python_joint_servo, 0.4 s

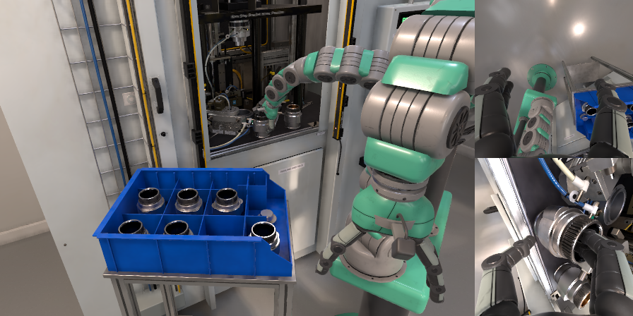R joints 12 5 -26 24 38 13 27, 678 -228 71, 45 -31 -84, 68 -49 55, 52, tips 0 -38 145, 12 32 146, -12 31 147. L joints 56 -2 21 15 -48 39 122, -22 627 292, 0 0 -100, 95 32 0, 126, tips 0 75 145, 12 -74 147, -12 -74 147. Camera -64 1004 667, 52 -71 -47, -82 -58 -4
right.servo_j([0.211, 0.089, -0.452, 0.420, 0.668, 0.233, 0.479])
right.gripper.move(0.052)
right.move_thumb(0.000, -0.038, 0.145)
right.move_index(0.012, 0.032, 0.146)
right.move_middle(-0.012, 0.031, 0.147)
left.servo_j([0.970, -0.034, 0.361, 0.266, -0.830, 0.679, 2.132])
left.gripper.move(0.126)
left.move_thumb(0.000, 0.075, 0.145)
left.move_index(0.012, -0.074, 0.147)
left.move_middle(-0.012, -0.074, 0.147)

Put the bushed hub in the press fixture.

right.servo_j([0.208, 0.086, -0.462, 0.421, 0.669, 0.231, 0.487])
right.gripper.move(0.056)
right.move_thumb(0.000, -0.037, 0.145)
right.move_index(0.012, 0.037, 0.146)
right.move_middle(-0.012, 0.036, 0.147)
